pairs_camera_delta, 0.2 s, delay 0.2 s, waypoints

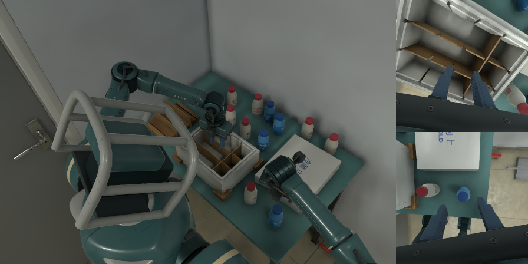R 250 187 980, 23 44 87, 85 35 -40, 52. L 73 39 1220, 10 64 76, 83 37 -42, 34. Base. Camera 1883, -9 -64 -76

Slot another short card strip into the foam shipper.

R: position x=+0 y=+0 z=+0 | L: position x=-76 y=-42 z=+56 rotation rx=-3.3 ry=-21.4 rz=-25.4 | base forward=+0 left=+0 turn_left=+0.0
